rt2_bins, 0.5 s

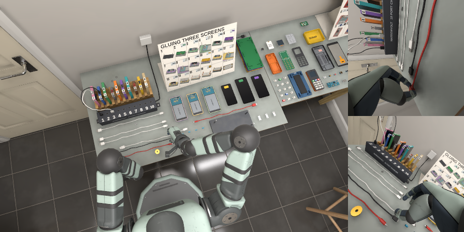R 422 -101 114, -1 24 -97, 100 0 -1, 14, tips 12 20 104, 13 59 105, 6 36 63, -8 34 55. L 405 241 22, -1 59 -81, -100 -2 0, 5, tips 13 -26 104, 13 -50 106, 6 -37 54, -8 -35 47. Base. Camera 230 -40 1253, 25 -9 -96, -28 -96 2

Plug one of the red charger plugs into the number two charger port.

0 128 128 128 128 128 128 211 128 128 128 128 128 128 128 128 128 128 128 128 128 127 135 126 127 128 255 128 128 128 128 128 128 128 127 127 127 127 127 128 128 128
